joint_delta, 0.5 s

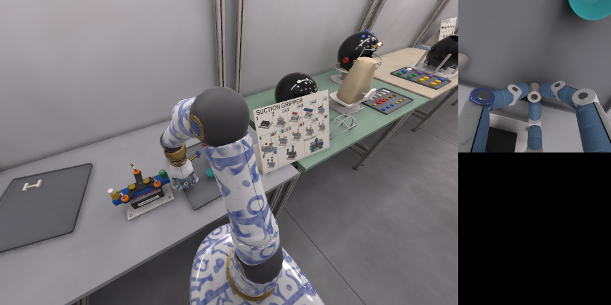R joints -1 21 10 117 -5 42 -156, 452 69 28, 0 0 -100, -99 17 0, 17, tips 0 -17 145, 14 8 144, -15 9 145. Torso joints 513. Base. Head -30 47. Camera 9 111 657, 59 -34 -73, -50 -87 0

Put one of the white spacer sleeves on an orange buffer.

R499500499500498500502483t500505498i493496497m507496497 B500500500
